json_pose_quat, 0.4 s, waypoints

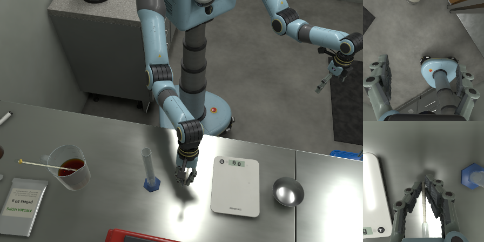R 632 -489 62, 22 -22 -95, -71 -71 0, 7. L 614 241 78, 0 0 -100, 0 -100 0, 104. Camera 999 -750 1120, -46 31 -83, 56 83 0
{"right": {"position": [0.632, -0.489, 0.062], "rotation": [0.060, 0.912, -0.378, 0.146], "gripper": 0.007}, "left": {"position": [0.614, 0.241, 0.078], "rotation": [0.000, 1.000, 0.000, -0.001], "gripper": 0.104}}

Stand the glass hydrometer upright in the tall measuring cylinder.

{"right": {"position": [0.625, -0.483, 0.169], "rotation": [0.143, 0.855, -0.354, 0.350], "gripper": 0.000}, "left": {"rotation": [0.000, 1.000, 0.000, 0.000]}}
